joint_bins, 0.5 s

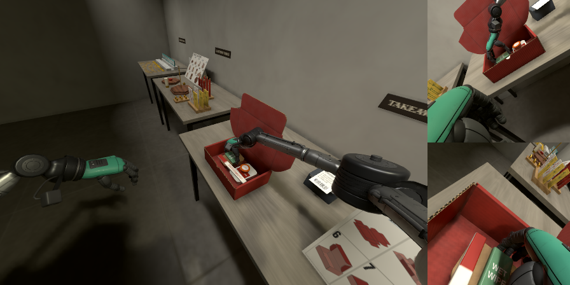R joints 70 28 -83 57 67 -38 10, 659 -149 824, 1 -2 -100, 92 40 0, 76, tips 15 2 125, 21 93 126, 4 93 125, -12 92 122, -28 91 109. L joints 7 64 -7 115 90 -57 -36, 438 245 943, 10 -14 -99, -55 81 -17, 21, tips 15 -29 124, 21 -65 125, 4 -65 125, -13 -65 121, -27 -67 109. Torso joints 297. Base. Head -5 35. Camera 119 -7 1364, 77 -7 -63, -9 -100 1

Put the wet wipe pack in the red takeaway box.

128 128 128 129 128 128 129 231 128 120 128 128 135 128 128 135 128 128 135 128 128 132 126 127 128 128 128 128 128 128 55 128 128 128 128 128 128 128 128 128 128 128 128 128 128 128 128 128 128 128 128 128
